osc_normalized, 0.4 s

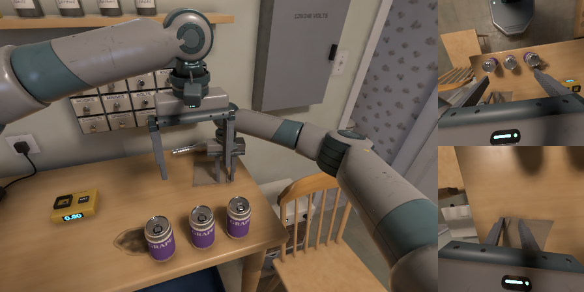R 728 -237 899, 0 0 -100, 22 97 0, 42. L 514 -94 1155, 0 0 -100, 0 100 0, 128. Camera 142 -28 1458, 79 -25 -56, -30 -95 0

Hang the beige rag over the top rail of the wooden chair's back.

[-0.005, -0.007, -0.002, 0.002, 0.003, 0.001, 1.00, 0.000, 0.000, 0.000, 0.000, 0.000, 0.000, -1.00]
